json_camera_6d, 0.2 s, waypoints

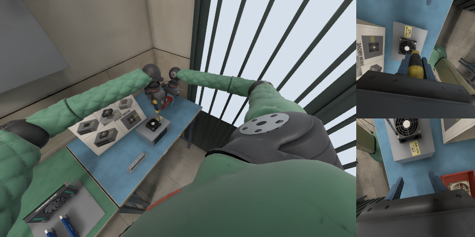R -71 -117 878, -26 84 48, -81 -46 36, 66. L -126 -76 716, 0 64 77, 82 44 -37, 29. Base. Head -38 50. Camera 768, 0 -64 -77
{"right": {"position": [-0.071, -0.117, 0.878], "rotation": [-0.521, 0.300, -0.799, -0.814, -0.458, 0.358], "gripper": 0.066}, "left": {"position": [-0.126, -0.076, 0.716], "rotation": [0.574, -0.626, 0.527, 0.819, 0.443, -0.366], "gripper": 0.029}, "base": [0.000, 0.000, 0.000], "head": [-0.664, 0.872]}

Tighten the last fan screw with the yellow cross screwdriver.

{"right": {"position": [-0.070, -0.117, 0.878], "rotation": [-0.521, 0.300, -0.799, -0.813, -0.458, 0.358], "gripper": 0.066}, "left": {"position": [-0.127, -0.076, 0.716], "rotation": [0.149, -0.757, 0.636, 0.989, 0.115, -0.095], "gripper": 0.000}, "base": [0.000, 0.000, 0.000], "head": [-0.664, 0.872]}
